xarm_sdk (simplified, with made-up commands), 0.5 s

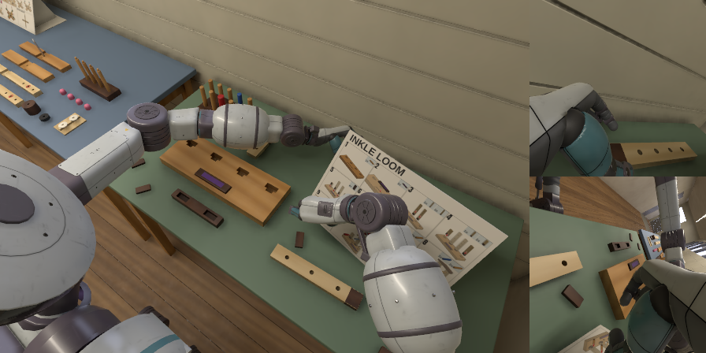R 653 -228 888, 45 21 -87, -41 91 1, 25, tips 24 26 133, 25 90 135, 9 55 92. L 953 -225 831, -5 -84 -54, -99 9 -6, 37, tips 21 -18 153, 21 -98 154, 9 -54 93. Base. Camera 245 -371 1637, 46 36 -81, 59 -81 -3
right.set_servo_cartesian([652.8, -228.2, 888.2, 179.2, 29.6, -156.4])
right.set_gripper_position(182)
right.move_thumb(23.8, 26.3, 133.0)
right.move_index(24.7, 89.6, 135.4)
right.move_middle(8.7, 54.5, 92.5)
left.set_servo_cartesian([953.3, -225.1, 831.5, -174.2, -56.9, -100.2])
left.set_gripper_position(267)
left.move_thumb(21.4, -18.3, 153.0)
left.move_index(21.4, -97.9, 154.4)
left.move_middle(8.5, -54.2, 93.3)
base.move(0.0, 0.0, 0.0)

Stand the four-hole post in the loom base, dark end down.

right.set_servo_cartesian([652.7, -227.8, 888.5, 179.2, 29.7, -156.4])
right.set_gripper_position(180)
right.move_thumb(24.0, 25.9, 132.8)
right.move_index(24.5, 89.6, 135.5)
right.move_middle(8.7, 53.8, 92.2)
left.set_servo_cartesian([957.3, -239.6, 821.6, -179.4, -58.1, -93.4])
left.set_gripper_position(269)
left.move_thumb(21.5, -18.1, 153.0)
left.move_index(21.8, -98.0, 154.4)
left.move_middle(8.5, -54.9, 93.0)
base.move(-0.1, 0.0, 0.0)
